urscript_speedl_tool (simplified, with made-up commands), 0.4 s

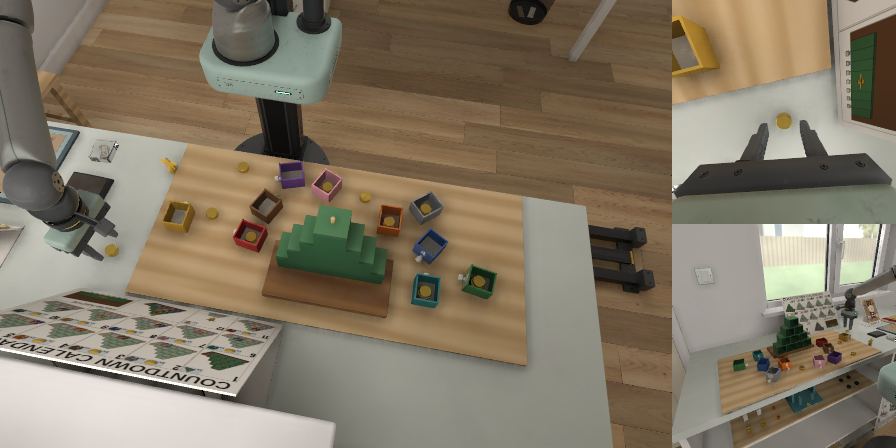R -461 778 348, 0 100 1, -30 1 -95, 44. Base. Camera 819, 2 89 46, 100 -2 0

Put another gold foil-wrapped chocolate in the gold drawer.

speedl(in_tool([0.001, 0.000, 0.027, 0.00, 0.00, 0.00]), a=5)
rq_move(153)
set_base([0.000, 0.000, 0.000])
